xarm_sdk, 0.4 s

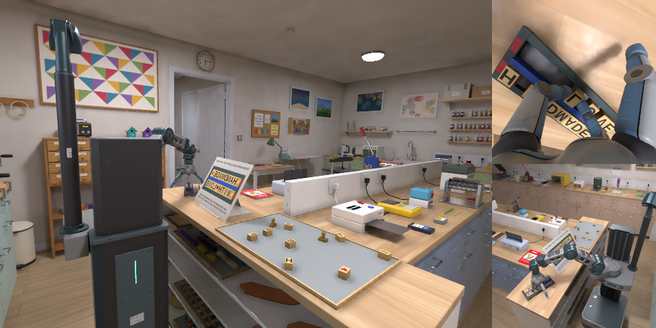R 468 -503 37, 0 0 -100, 92 -40 0, 20, tips 0 -19 157, 113 0 146, 0 21 157, -114 0 146. Base. Camera -1078 182 417, 79 -60 -13, -60 -80 3
arm.set_servo_cartesian([467.9, -502.8, 36.7, -179.9, 0.3, 66.3])
arm.set_gripper_position(108)
arm.move_thumb(0.0, -18.8, 157.4)
arm.move_index(113.4, 0.0, 146.1)
arm.move_middle(0.0, 20.7, 157.3)
arm.move_ring(-113.8, 0.0, 146.4)
base.move(0.0, 0.0, 0.0)

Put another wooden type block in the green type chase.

arm.set_servo_cartesian([478.7, -506.9, 36.2, -180.1, 0.1, 66.3])
arm.set_gripper_position(31)
arm.move_thumb(0.0, -16.4, 156.9)
arm.move_index(113.9, 0.0, 146.0)
arm.move_middle(0.0, 15.7, 155.4)
arm.move_ring(-114.1, 0.0, 146.0)
